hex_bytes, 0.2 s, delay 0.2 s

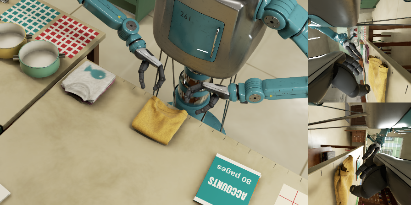R 106 1302 1155, -7 66 -75, 96 -16 -23, 31, tips 15 24 124, 21 70 125, 4 70 125. L 263 1300 1071, -67 61 -42, 68 28 -68, 39, tips 15 -20 124, 21 -74 125, 4 -74 125. Base. Camera 2166, 7 77 64, 100 -9 0

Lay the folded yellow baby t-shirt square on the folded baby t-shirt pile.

7D381683482999D885AD48008008008008008008008008007D27E183679998D775965800800800800800800800800800800800800
